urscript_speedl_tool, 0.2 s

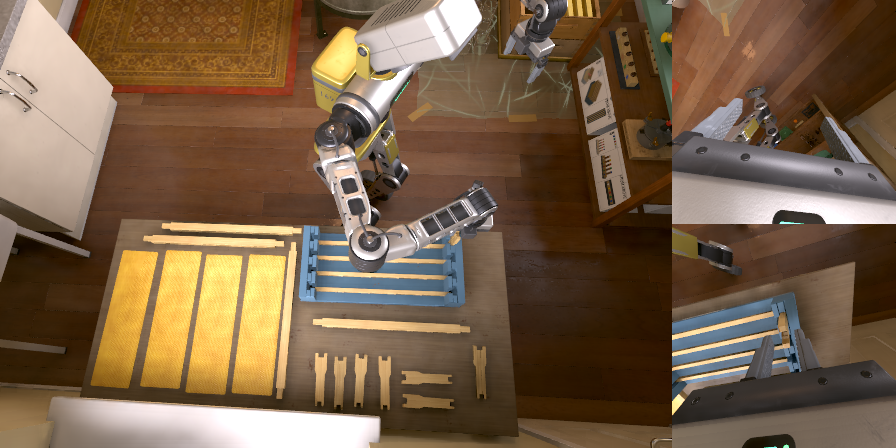R 296 1112 357, 0 100 0, 100 0 -5, 30. L 510 1043 864, 0 100 0, 45 0 -89, 110. Base. Camera 1293, -4 94 33, 100 5 0

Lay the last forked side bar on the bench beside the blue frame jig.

speedl(in_tool([0.001, -0.001, 0.117, 0.00, 0.00, 0.00]), a=5) # right
rq_move(185) # right
speedl(in_tool([0.000, 0.000, 0.000, 0.00, 0.00, 0.00]), a=5) # left
rq_move(0) # left
set_base([0.000, 0.000, 0.00])
